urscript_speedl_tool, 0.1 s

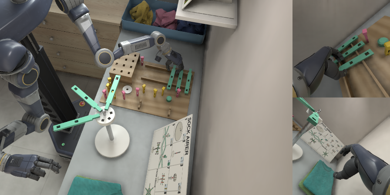R -331 848 188, 56 81 -17, 82 -57 0, 70, tips 15 4 125, 24 89 126, 6 89 125, -10 40 66, -21 39 60. L 191 1040 812, 0 100 0, -97 0 25, 34, tips 15 -22 124, 24 -71 125, 7 -71 125, -10 -40 66, -21 -39 60. Base. Camera 1893, 3 86 51, 100 -3 0

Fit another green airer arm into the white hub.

speedl(in_tool([0.000, 0.000, 0.000, 0.00, 0.00, 0.00]), a=5) # right
rq_move(67) # right
set_thumb([0.000, 0.000, 0.000]) # right
set_index([0.000, 0.000, 0.000]) # right
set_middle([0.000, 0.000, 0.000]) # right
set_ring([0.000, 0.000, 0.000]) # right
set_little([0.000, 0.000, 0.000]) # right
speedl(in_tool([0.003, 0.002, 0.060, -0.01, 0.00, -0.09]), a=5) # left
rq_move(163) # left
set_thumb([0.000, 0.000, 0.000]) # left
set_index([0.000, 0.000, 0.000]) # left
set_middle([0.000, 0.000, 0.000]) # left
set_ring([0.000, 0.000, 0.000]) # left
set_little([0.000, 0.000, 0.000]) # left
set_base([0.000, 0.000, 0.00])
